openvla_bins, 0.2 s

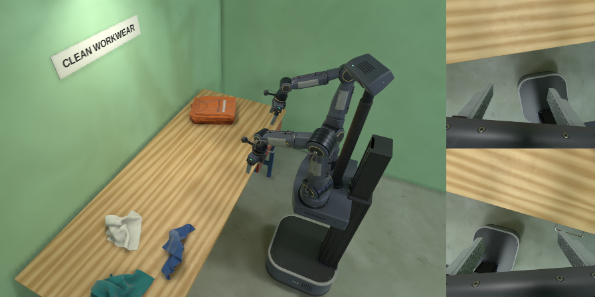R 291 -189 1727, -23 70 67, 7 -68 73, 108. L 157 92 1511, -13 65 75, 63 -53 57, 80. Base. Camera 2184, -1 -73 -68

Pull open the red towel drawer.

133 127 139 123 135 136 241 128 128 128 128 128 128 186 128 128 128
